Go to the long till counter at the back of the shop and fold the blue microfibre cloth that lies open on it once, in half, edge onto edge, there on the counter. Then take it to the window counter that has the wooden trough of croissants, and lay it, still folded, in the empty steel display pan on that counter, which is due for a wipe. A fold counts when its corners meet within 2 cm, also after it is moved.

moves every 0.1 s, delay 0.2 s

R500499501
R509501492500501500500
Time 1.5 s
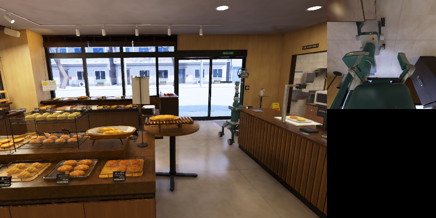C511 R879628999500600501401500488070

R524505477500502500500
R533508467500503500500
R535509466500503500497
R536509466499503500500
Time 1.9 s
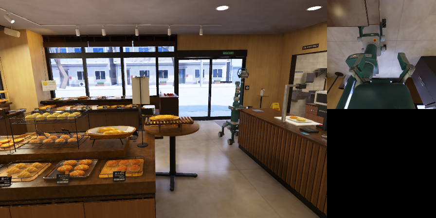C511 R886630999500600501401500490070

R536509465499503499500
R535509466499503499500
R535509466499503499500
R536509466499504500500
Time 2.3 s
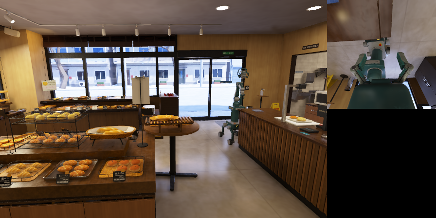C511 R901634999500600501400500494067

R535508466500503500497
R535508466500503499500
R534509467499503499497
R535509466499503500500
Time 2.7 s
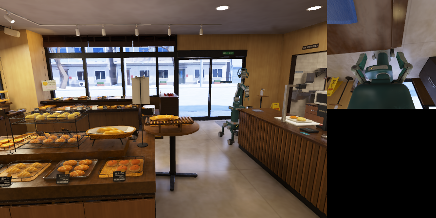C511 R919639999500600501400500500064

R535508466499503500500
R534508467499503499500
R534508467499503499500
R534509466500503500500
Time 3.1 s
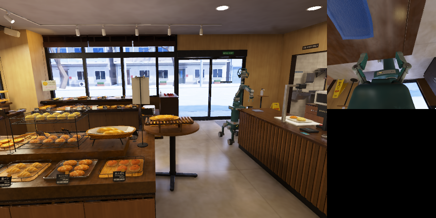C511 R933643999499600500400499504062

R534509466500503500497
R525506476499503499500
R511502491
hold
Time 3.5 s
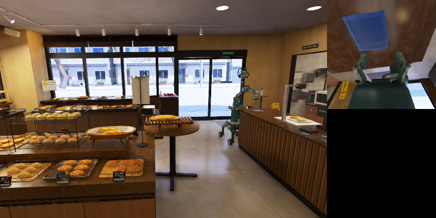C511 R949648999500600501400499509059

hold
hold
hold
hold
hold
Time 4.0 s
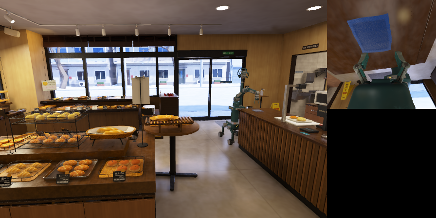C511 R950648999500600500400500509059

R498497501
R497496501
hold
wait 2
R515510502500498500492
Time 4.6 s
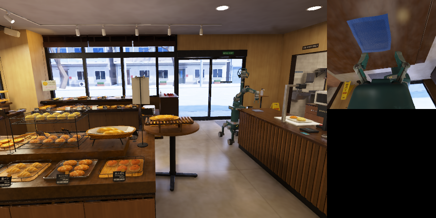C511 R950647999500600500400500509059

R531522504500497500483
R537529505500497500500
R534528504500497500482
R532531504500497500500
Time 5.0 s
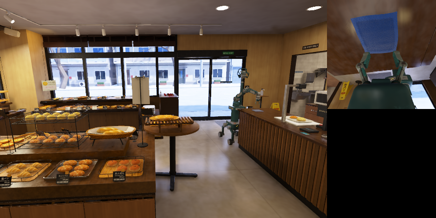C511 R958654999500600500400500507045

R530533503500497500489
R523536503500497500500
R516537502499497500500
R508529502
